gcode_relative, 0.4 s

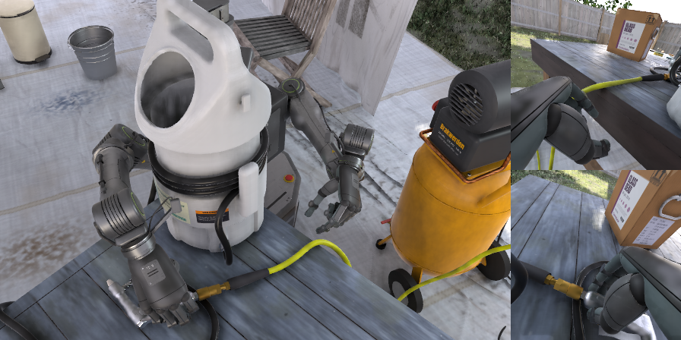R 543 -669 817, 4 24 -97, 93 -37 -5, 23, tips 9 30 147, 24 71 149, 4 71 148, -15 71 144, -32 69 130. L 591 -277 750, -28 -69 -67, -88 45 -10, 28, tips 18 -24 148, 18 -87 149, 7 -52 88, -11 -48 78, -25 -47 71. Camera 942 -898 1667, -46 51 -72, 74 67 0

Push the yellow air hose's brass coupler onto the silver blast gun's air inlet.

T1 G91 G1 X-23.9 Y-14.0 Z-0.5 A0.6 B0.5 C-5.3 S8.0
T2 G91 G1 X0.0 Y0.0 Z0.0 A0.0 B0.0 C0.0 S27.7
